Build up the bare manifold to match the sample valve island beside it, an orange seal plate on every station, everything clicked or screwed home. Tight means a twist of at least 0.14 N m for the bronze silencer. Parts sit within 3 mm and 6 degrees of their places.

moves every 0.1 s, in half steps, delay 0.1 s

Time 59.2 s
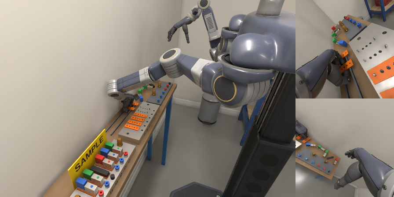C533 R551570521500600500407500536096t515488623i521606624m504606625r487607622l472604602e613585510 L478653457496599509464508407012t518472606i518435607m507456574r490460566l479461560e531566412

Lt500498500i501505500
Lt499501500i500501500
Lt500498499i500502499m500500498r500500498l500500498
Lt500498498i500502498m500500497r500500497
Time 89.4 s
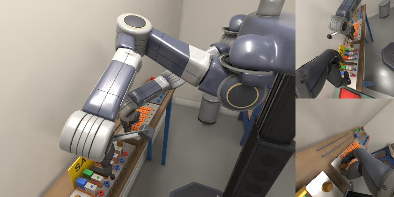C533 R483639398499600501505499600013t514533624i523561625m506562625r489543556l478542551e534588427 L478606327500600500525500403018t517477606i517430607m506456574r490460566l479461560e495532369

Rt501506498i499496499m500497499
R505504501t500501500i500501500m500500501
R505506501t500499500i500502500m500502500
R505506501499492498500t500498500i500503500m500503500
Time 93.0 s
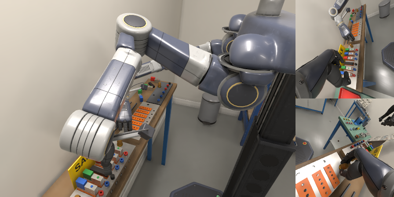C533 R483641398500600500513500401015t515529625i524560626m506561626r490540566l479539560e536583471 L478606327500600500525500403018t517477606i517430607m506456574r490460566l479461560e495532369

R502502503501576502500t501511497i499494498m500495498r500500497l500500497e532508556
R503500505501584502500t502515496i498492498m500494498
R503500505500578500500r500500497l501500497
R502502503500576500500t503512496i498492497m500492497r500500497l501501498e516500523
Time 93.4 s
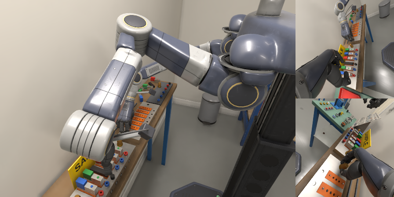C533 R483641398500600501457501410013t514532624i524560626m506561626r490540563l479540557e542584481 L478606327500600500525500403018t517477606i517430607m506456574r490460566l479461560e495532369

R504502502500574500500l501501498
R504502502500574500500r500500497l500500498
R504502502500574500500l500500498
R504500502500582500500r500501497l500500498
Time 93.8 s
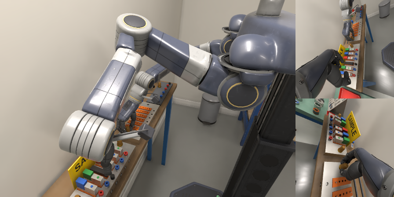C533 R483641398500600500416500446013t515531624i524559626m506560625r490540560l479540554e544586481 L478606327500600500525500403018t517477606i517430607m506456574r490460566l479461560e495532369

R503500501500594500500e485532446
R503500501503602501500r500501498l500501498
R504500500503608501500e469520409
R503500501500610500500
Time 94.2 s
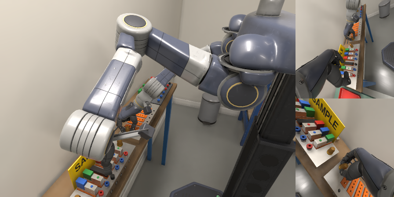C533 R483641398500600500402500518014t515531624i524559625m506560625r490541557l479541552e539593467 L478606327500600500525500403018t517477606i517430607m506456574r490460566l479461560e495532369

R503500501500610500500t503513496m499494497r499501499l500501499e474506393
R503500501500612500500
R503500501500612500500
R504500500502610499500t503514496i499494498m500495498r500502499e489480391
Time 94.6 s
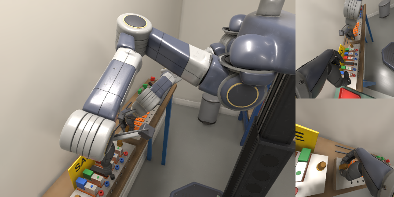C533 R483641398500600499448500585013t515530624i524558625m506559625r490542556l478542551e535593443 L478606327500600500525500403018t517477606i517430607m506456574r490460566l479461560e495532369

R503498501500608500500
R504498500500586500500
R504498500500544500500
hold
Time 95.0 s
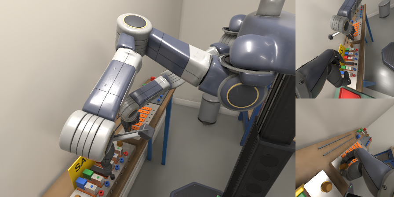C533 R483641398500600500505500600013t514531624i524559625m506560625r490543556l478542551e534588428 L478606327500600500525500403018t517477606i517430607m506456574r490460566l479461560e495532369

Rt504512497
Rt504509498i499495499m500496499
Rt502505499i499497499m500498499
R502496499t500501500i500499500m500499500
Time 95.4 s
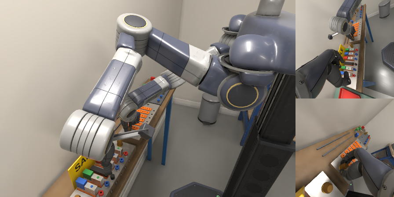C533 R483641398500600500505500600014t515531624i524559626m506560625r490543556l478542551e534588427 L478606327500600500525500403018t517477606i517430607m506456574r490460566l479461560e495532369

R502496499t499499500i500501500m500501500
R503494501t499497500i500502500m500503500
R503494501500480500500t500496499i500503499m500504499
R503496501500438500500t500494500i500508500m500507500r500499502l500499501e499518556
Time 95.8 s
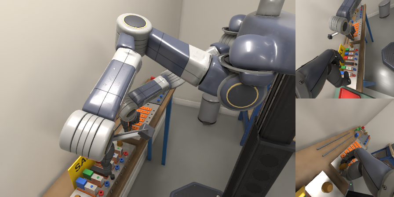C533 R483640398500600500499500600019t514528624i524562626m506563625r490543556l478542551e534589429 L478606327500600500525500403018t517477606i517430607m506456574r490460566l479461560e495532369

R504500502500406500500t500497500i500508500r500498504l500498503
R505502504500394500500i499505500r500496505l501498506
R504500502500392500500r500498506l500499504e510512602
R504500500500392500500r500500504l500500502
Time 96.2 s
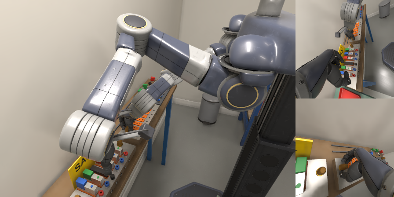C533 R483640398500600500430500571029t514525624i524569625m506569625r490540561l478540556e536594450 L478606327500600500525500403018t517477606i517430607m506456574r490460566l479461560e495532369

R504498500500392500500r500501503l500500502e521496605
R503498501500390500500r500500502
R503498501500392500500r500500502e529484596
R503498501499396498500r500500502l500500501
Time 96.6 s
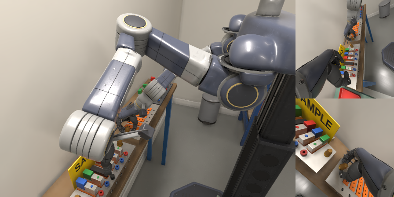C533 R483640398500600501400500496029t514525624i524569625m506569625r490540565l478540558e541592472 L478606327500600500525500403018t517477606i517430607m506456574r490460566l479461560e495532369

R501498502499402498500e519468565
R499498503497412499500l501500501
R498496501497422499500
R498496501498426501500e490462515
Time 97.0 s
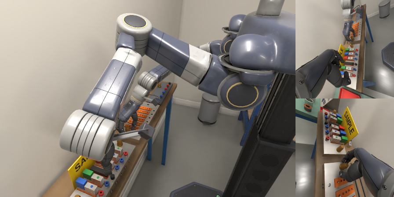C533 R484640398500600501426501433029t514525624i524569625m506569625r490540566l479540559e543585482 L478606327500600500525500403018t517477606i517430607m506456574r490460566l479461560e495532369

R498496501498428501500l500499501
R498496501499430498500
R500498500499428498500
R501498502498420501500
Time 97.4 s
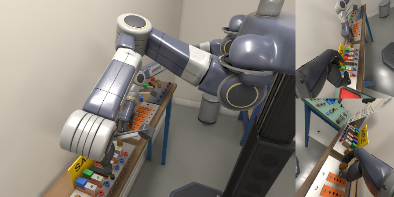C533 R483640398500600501471501404029t514525624i524569625m506569625r490540566l479539560e541583479 L478606327500600500525500403018t517477606i517430607m506456574r490460566l479461560e495532369

R503498501498412501500e465494439
R503498498500436500500
R502496499500474500500
R503498501
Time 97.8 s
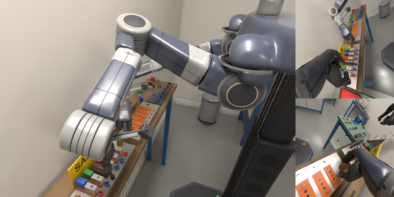C533 R483640398500600501515501401029t514525624i524569625m506569625r490540566l479539560e536582470 L478606327500600500525500403018t517477606i517430607m506456574r490460566l479461560e495532369

hold
Ri500498500m501498500
Rt501504501i500495500m501495500
R503500501m500495500
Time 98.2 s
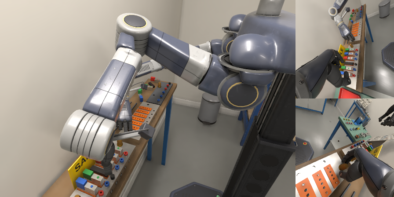C533 R483640398500600501515501401026t515525624i524567625m507567626r490540566l479539560e535582470 L478606327500600500525500403018t517477606i517430607m506456574r490460566l479461560e495532369

R504502502t500504500i500495500m500494500
R504502502t500505500i500495500m500494500
R504502502t500505500i500495500m500494500
R504502502t500505500i500495500m500500499
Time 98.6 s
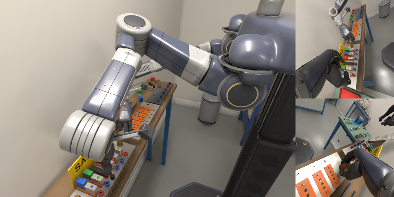C533 R483641398500600500515500401016t515530625i524561626m507561626r490540566l479539560e536582470 L478606327500600500525500403018t517477606i517430607m506456574r490460566l479461560e495532369

R502502503500526500500t500502499i500498500m500498499
R502504503501564502500t501508498i499497499m500495498r500500499l500500499
R502502503501584502500t501513496i499495498m499492497r500500497l501500497e531500558
R502502503498582501500t502516495i499493497m499491496
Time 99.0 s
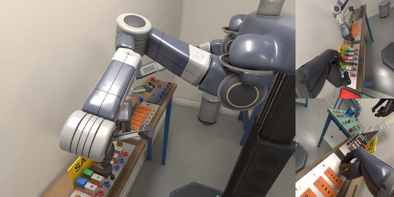C533 R483641398500600501477501403014t515531625i524560626m507561626r490540565l479539559e540583479 L478606327500600500525500403018t517477606i517430607m506456574r490460566l479461560e495532369

R502502503498574501500r500500497l501501497
R502500503500572500500r500500497l501501497e510496517
R504500502500572500500t502514496i498493498m500490497r500500497
R504500502500572500500r500500497l500500498
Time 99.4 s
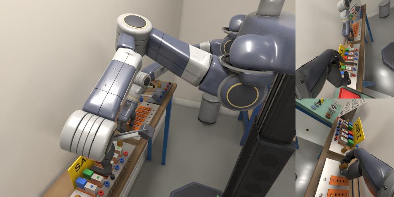C533 R483641398500600501429500430013t515532624i524560625m506561626r490540561l479540555e543582483 L478606327500600500525500403018t517477606i517430607m506456574r490460566l479461560e495532369

R504502502500574500500
R504502502500584500500m499490496r500501497l500500498
R504502502500596500500e482532441
R504502502500604500500
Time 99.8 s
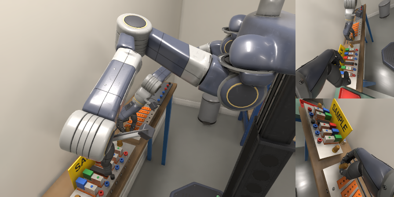C533 R483641398500600500401500486013t516532624i524560626m506561626r490541558l479540553e541589475 L478606327500600500525500403018t517477606i517430607m506456574r490460566l479461560e495532369

R502500503500608500500t501514496r499501498l500501499e471520404
R503500501502610499500
R503500501502610499500t500512496i499494498m500493497l500501499e473504389
R504500502500610500500t500514496i499494498m500493497r500501499l500501499
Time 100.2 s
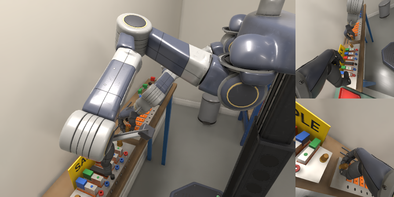C533 R483641398500600500430500571013t515531625i524559625m506560626r490542556l478541551e535592453 L478606327500600500525500403018t517477606i517430607m506456574r490460566l479461560e495532369

R502500503500610500500t501515495i499493497
R504500502500610500500e491476395
R504500502500604500500i498494498r500501500
R504500502500566500500
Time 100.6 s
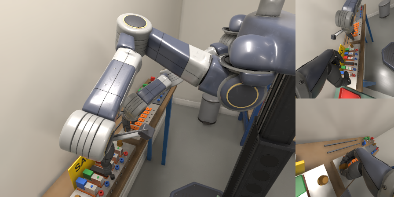C533 R483641398500600500494500600013t514531624i524559625m506560626r490543556l478542551e534588431 L478606327500600500525500403018t517477606i517430607m506456574r490460566l479461560e495532369

R504500502500524500500
hold
R504500502498500501500t502513496i499494498
Rt502512497i499495499m500494498
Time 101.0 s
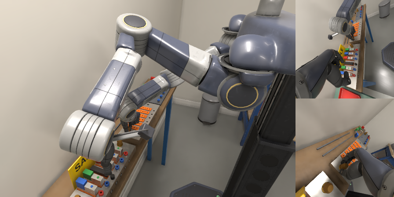C533 R483641398500600500505500600013t514531624i524559625m506560626r490543556l478542551e534587428 L478606327500600500525500403018t517477606i517430607m506456574r490460566l479461560e495532369

R504498502t501504499i500498499m500498499
Rt500499500i500501500m500501500
R503496501t500498500i500502500m500502500
R503496501500494500500t500497500i499503500m500504500
R501496502500460500500t500496500i500504500m500505500
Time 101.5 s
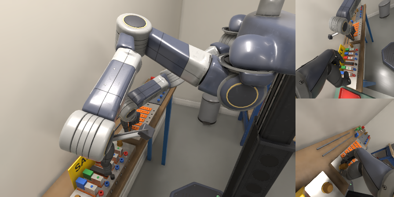C533 R483640398500600500505500600017t515529625i524561626m506562626r490543556l478542551e533587428 L478606327500600500525500403018t517477606i517430607m506456574r490460566l479461560e495532369

R502498503500420500500t500495500i500507500m500507500r500500503l500499501
R504498502501398502500r500500504l501498505e503522595
R505498501500392500500i500504500r500499504l500499504
R504500500500392500500r500498506l500499503e512504606
